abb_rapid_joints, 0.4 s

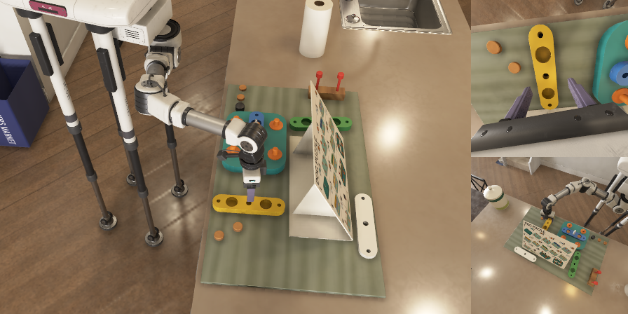R joints 77 106 -92 68 -74 94 -30, 704 -414 102, 0 1 -100, -37 93 1, 71. Torso joints 634. Base. Camera 929 -1230 1226, -21 62 -76, 95 33 1
MoveAbsJ [76.5,106.0,-92.4,67.9,-74.0,94.0,-29.9], vmax, fine, tool0;
g_MoveTo 70.9;
Set_torso [634.1];
Set_base [0.0,0.0,0.0];

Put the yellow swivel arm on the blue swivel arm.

MoveAbsJ [76.5,103.7,-94.5,67.8,-75.5,90.9,-23.6], vmax, fine, tool0;
g_MoveTo 73.9;
